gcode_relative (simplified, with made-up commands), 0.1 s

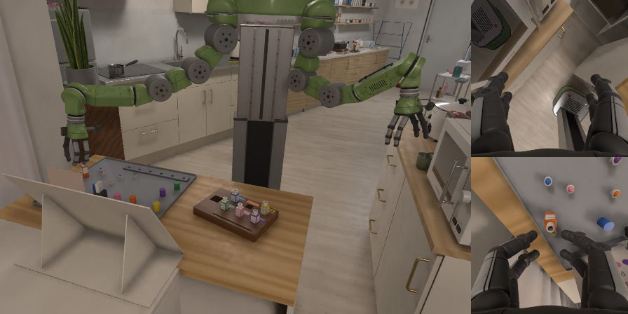R 392 -732 93, 13 -10 -99, 64 77 1, 37, tips 19 -26 147, 18 26 147, -18 26 146, -18 -26 146. L 391 507 254, 15 15 -98, 46 -89 -6, 126, tips 18 74 147, 18 -74 147, -18 -74 147, -18 74 147. Base. Camera 1491 -75 672, -90 -3 -43, -5 100 4

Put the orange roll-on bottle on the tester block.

T1 G91 G1 X0.1 Y0.3 Z-0.7 A0.0 B0.0 C0.0 S37.2
